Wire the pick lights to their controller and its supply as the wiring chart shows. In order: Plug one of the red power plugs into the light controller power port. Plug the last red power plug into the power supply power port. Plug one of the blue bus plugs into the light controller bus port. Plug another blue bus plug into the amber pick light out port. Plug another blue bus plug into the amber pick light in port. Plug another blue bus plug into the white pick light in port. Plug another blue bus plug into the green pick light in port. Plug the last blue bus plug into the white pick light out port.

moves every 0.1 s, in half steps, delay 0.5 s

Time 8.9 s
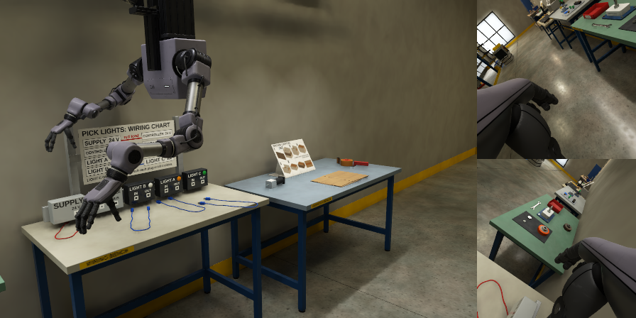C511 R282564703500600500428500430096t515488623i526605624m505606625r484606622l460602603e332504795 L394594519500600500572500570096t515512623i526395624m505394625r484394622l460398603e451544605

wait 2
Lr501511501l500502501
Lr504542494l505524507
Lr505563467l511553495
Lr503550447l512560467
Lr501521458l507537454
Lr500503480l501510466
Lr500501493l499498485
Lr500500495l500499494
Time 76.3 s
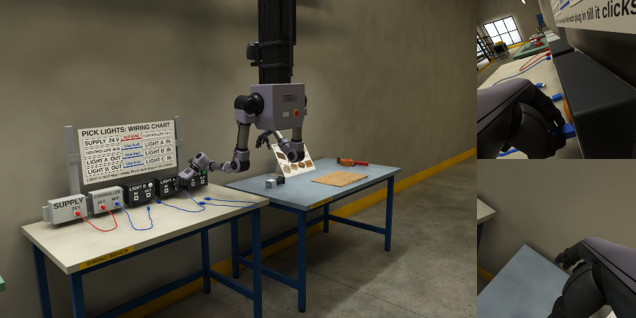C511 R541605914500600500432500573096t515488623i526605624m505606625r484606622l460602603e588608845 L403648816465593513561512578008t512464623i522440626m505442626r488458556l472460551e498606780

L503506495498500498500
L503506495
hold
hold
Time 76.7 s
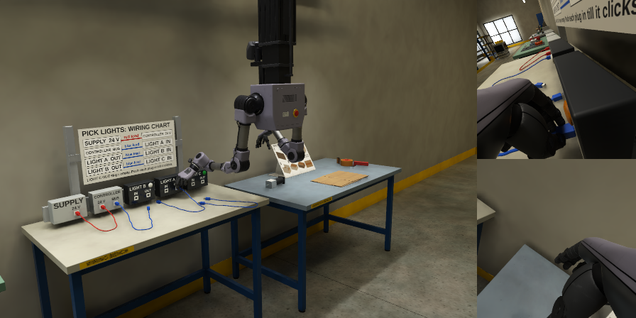C511 R540604914500600500432500573096t515488623i526605624m505606625r484606622l460602603e588608845 L403648816465593512560512579008t513464623i522440626m505442626r488458556l472460551e498606780

L500504498t506467484i498519492m500519489
L500504500t504484494i499508497m500506495r500501504l500501503
Lt502505500i501494499m500492498r500501505l501502507
L500502498t502512501i501489499m500487499r500501505l500501506
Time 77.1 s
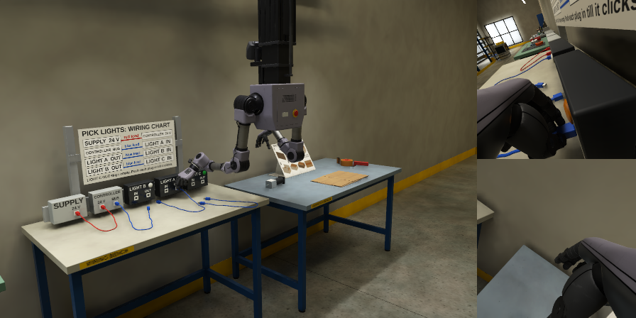C511 R540604915500600500432500573096t515488623i526605624m505606625r484606622l460602603e588608846 L403648816466593511560513579008t513464623i522440626m505443626r488458556l472460551e499606779

L503490493t501514501i501489500m500487500r500501506l500501505
L504474489m500493501r500501505
L499466474500506498500t500503500i500499500
L488464451499512496500i500501500l500500501
L474478430499518496500m500501500
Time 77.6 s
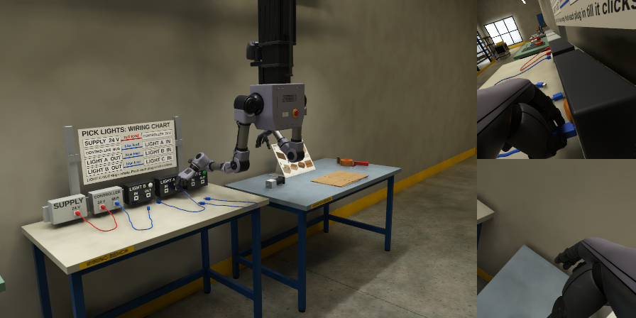C511 R540604915500600500432500573096t515488623i526605624m505606625r484606622l460602603e588608845 L403649816466593511560513579013t514466623i522437625m505439624r488459561l473462556e499606779

L461492418499524494500
L456498413499526494500
L454496413501526494500
L454496411501526494500
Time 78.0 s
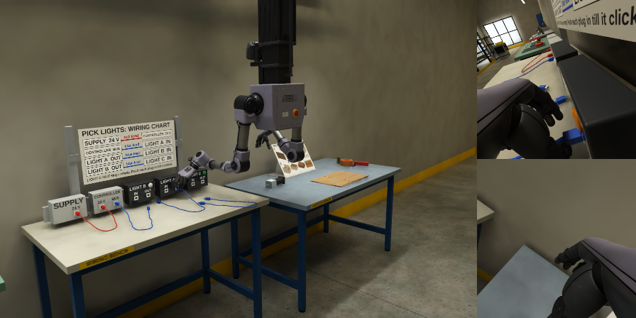C511 R540604915500600500432500573096t515488623i526605624m505606625r484606622l460602603e589608846 L403643812467594512563512577034t515478624i523429625m505429625r489460566l473463559e498607772

L454498413501524494500
L454498413501524494500
L454498411499526494500
L454498411499526494500
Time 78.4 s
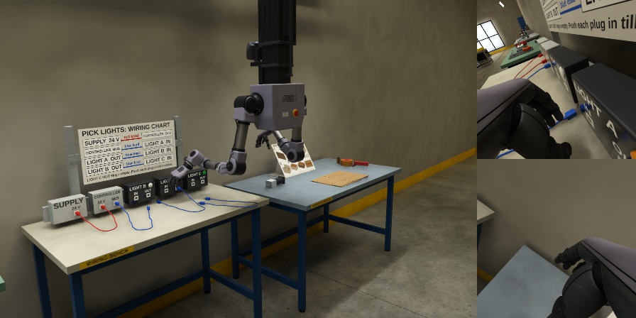C511 R540604915500600500432500573096t515488623i526605624m505606625r484606622l460602603e589608846 L395641794474595517576510565032t515477624i523429625m505430625r489460566l473462560e489603747

L455502415501526494500
L456518421501524494500
L460536432501522494500
L471548457501518496500
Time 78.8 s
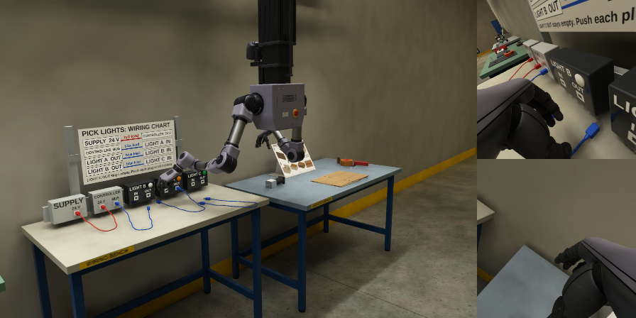C511 R540604915500600500432500573096t515488623i526605624m505606625r484606622l460602603e589608846 L385641776482596521587505549032t515477624i523429625m505430625r489460566l473462560e477587721

L481548477500512498500
L492532491
hold
L500502500
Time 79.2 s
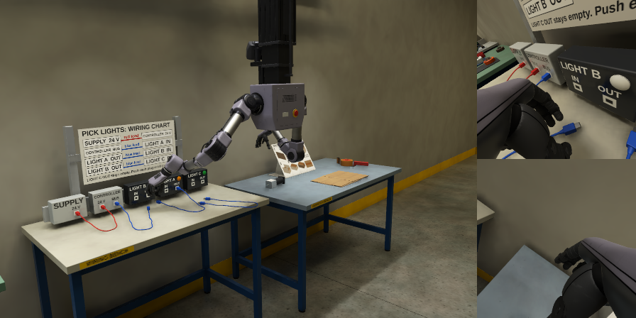C511 R540604915500600500432500573096t515488623i526605624m505606625r484606622l460602603e589608846 L375644758491597524595501532032t515477624i523429625m505430625r489460566l473462560e468571710

hold
hold
hold
L488514513500500502500
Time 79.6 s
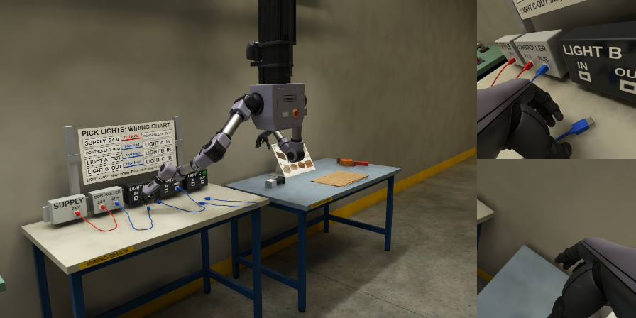C511 R540604915500600500432500573096t515488623i526605624m505606625r484606622l460602603e588608845 L372652754495597525597499524032t515477624i523429625m505430625r489460566l473462560e468576714

L476528525500498502500t500499500i500502500m500502500
L477534529t500496500i500505500m500505500
L485532517t500496500
L493528505500500502500t500496500i500505500m500505500
